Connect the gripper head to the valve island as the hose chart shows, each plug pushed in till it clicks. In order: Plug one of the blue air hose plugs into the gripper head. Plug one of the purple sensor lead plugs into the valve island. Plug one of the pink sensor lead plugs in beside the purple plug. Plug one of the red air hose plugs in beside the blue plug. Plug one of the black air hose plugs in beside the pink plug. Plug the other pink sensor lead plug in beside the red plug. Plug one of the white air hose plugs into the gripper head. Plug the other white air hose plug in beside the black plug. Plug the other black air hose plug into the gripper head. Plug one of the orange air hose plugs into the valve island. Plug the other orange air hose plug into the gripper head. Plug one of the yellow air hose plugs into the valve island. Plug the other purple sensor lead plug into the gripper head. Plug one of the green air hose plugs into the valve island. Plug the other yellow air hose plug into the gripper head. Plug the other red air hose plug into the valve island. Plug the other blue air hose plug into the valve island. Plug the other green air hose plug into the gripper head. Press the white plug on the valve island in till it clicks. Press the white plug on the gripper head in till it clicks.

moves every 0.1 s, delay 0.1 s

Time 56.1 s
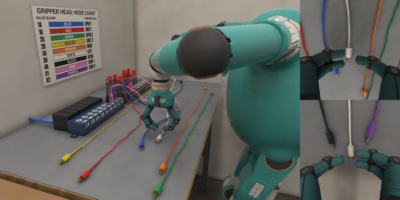C519 R543589636499600500401500516019t500481629i512518630m488517630e609512605 L508589429500600500594500465020t500519630i512482631m488482631e525514359

R498520498 L498520500
R499520499 L498521500
R500516500500500499500 L499515500
R500508501 L500508500
R500503500
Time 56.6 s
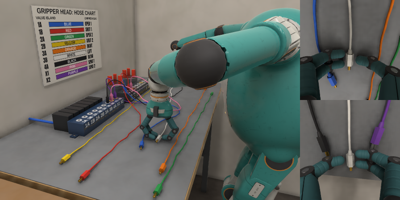C519 R542597636500600500401500515019t500481629i512518630m488517630e607516604 L507597429500600500593500464020t500519630i512482631m488482631e524518360

hold
hold
hold
hold
hold
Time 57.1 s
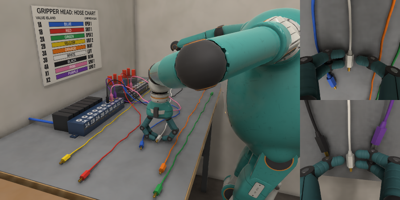C519 R543597636500600500401500515019t500481629i512518630m488517630e607517604 L507597429500600500593500464020t500519630i512482631m488482631e524519360

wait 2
Rt500503500i500499500m500499500 Lt500498500i500502500m500502500
Rt500506500i500495500m500495500 Lt500495500i500506500m500505500
Lt500495500m500505500
Rt500504500i500495500m500495500 Lt500496500i500506499m500505500
Rt500499500i500499500m500499500 Lt500501499i500502499m500501499
Rt500506496i500495497m500494497 Lt500494495i500507496m500506496
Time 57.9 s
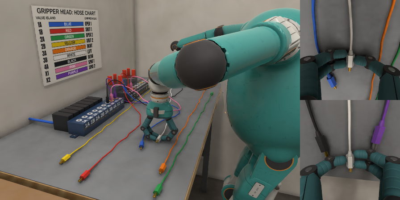C519 R542597635500600500401500515012t500485630i512514631m488514631e607517604 L507597429500600500593500464012t500515630i512487632m488487631e524518360

Rt500512491i500490493m500490493 Lt500487491i500511493m500510493
Rt500516489i500487492m500487492 Lt500484490i500513492m500513493
Rt500514491i500489494 Lt500486492m500511495
Rt500514492i500488494m500488495 Lt500485491i500513494m500512495
R499500500i500487494 L500500500
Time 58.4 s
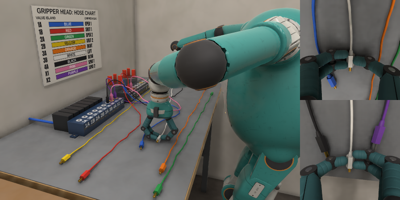C519 R543597635500600500401500515007t500488628i512512629m488512628e607517604 L507597429500600500593500464008t500514628i512489629m488489629e524518360

R499496500t500514491e500494500 L500497500t500485490i500513493
R499492499499501501500i500487493 L499492501501499499500
R495484494496503502500 L496485504504498499500
R491477487493506504500 L492479507509498498500
R483473476487511507500 L485476512516496496500
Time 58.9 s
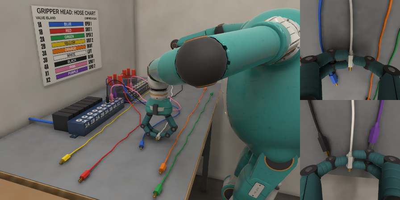C519 R541594634499600498402499517007t500488628i512512630m488512630e607514605 L507594430501600503594500466007t500513629i512489630m488489630e524516359

R476473465481516510500 L479474517524493495500
R470473457477520512500 L474474521529491494500
R467472453474522513500 L471475524532491493500
R466474452474522514500e512500502 L470476525533490493500
R467477452475522516500e517501503 L469476525533489494500
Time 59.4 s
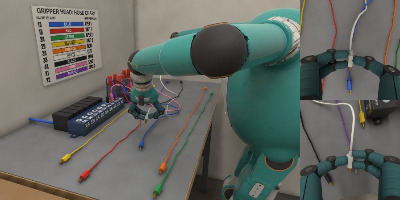C519 R525577611471589464415494553007t500488628i512512630m488512630e612512605 L494579443507585552598503481007t500513629i512489630m488489630e531513352

R468482452477521518500e521505503 L469479526532488497500
R469489453480520520500 L470485527530486499500
R470495454484520522500 L470491528526482502500e502532503
R470499454488520523500 L469495529523477504500e502532505
R471502454489519524500i500487491 L469499530521475506500e501535509
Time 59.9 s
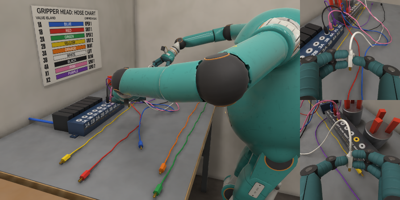C519 R508569588433559455441494580007t500488628i512512631m488512630e620516606 L478570457492549587600504507007t500513629i512489631m488489630e532525353

R471503454490519524500 L470502531520473507500
R470503457491519523500 L471504531518474507500
R471504459491517522500t500516490i500489495m500485493 L472504531516476507500
R472508466493514517500 L474506529513481506500
R473509475495510512500 L478509527510486504500
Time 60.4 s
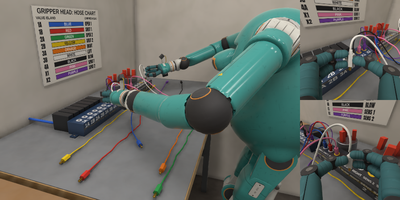C519 R490569562403514479478494597004t500488629i512508628m488512630e612541600 L458570475444512582583506556007t500513629i512489631m488489630e528548367

R476510484497506507500 L482510523506492502500
R480512491t500514491i500491496m500486493 L486510519502497501500i500514492m500513492
R485509496t500513492i500493497m500487494 L490508513
R490506499500500501500i500492496 L494506508500499500500
R495503500m500487493 L497503504
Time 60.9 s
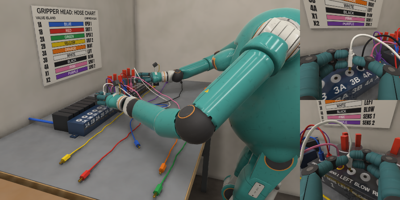C519 R479574557401504487486496599004t500489630i512507629m488512632e603553592 L450575485435504576576504564007t500513629i512489631m488489630e527558379

hold
hold
hold
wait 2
R500499500
hold
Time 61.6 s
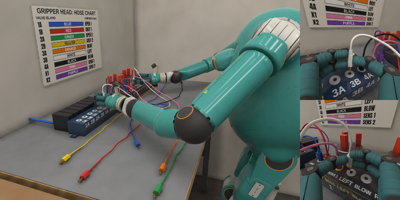C519 R478575557401504486486496599004t500488630i512507629m488512632e603553591 L450576486435504576576504565007t500513629i512489631m488489630e527558380

hold
R500501500503500497500 L500502500
R501503501506500495500 L500503499
R500503501506500495500 L499505499
R499505501504500496500 L499507499
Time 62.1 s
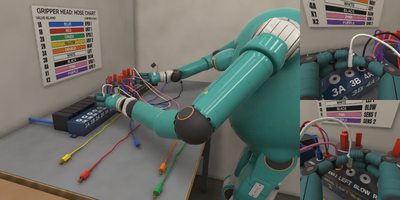C519 R478575557401508487486492599004t500488630i512507629m488512632e602549593 L450577485435504576576504565007t500513629i512489631m488489630e527559380

R499505500502500498500 L500506500
R499506500 L500504501
R500506499 L500505501
R500506500 L500506500
Rt500515489i500491495m500485492 L499506499
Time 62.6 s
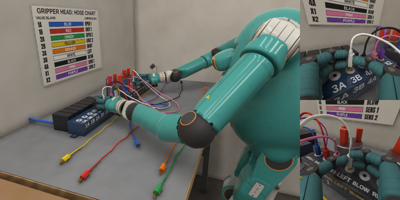C519 R478577557402512487486489598004t500488630i512507629m488512632e600547594 L449579486435504576576504565007t500513629i512489631m488489630e529563381

Rt500517488i500489494m500484491 L499507499
Rt500518486i500488493m500483490
hold
hold
R500507500 L499506499500500500500
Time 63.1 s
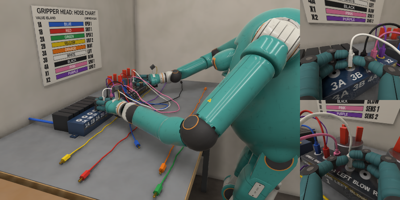C519 R478578557402512487486489598003t500489630i512506629m488512632e600548593 L450581486435504576576504565007t500513629i512489631m488489630e531565383

R501513500 L499511499
R501517500 L499515499500500500500
R500520500 L498519498
R500518500 L498519497
R500517500 L498517498499499498500e508510503
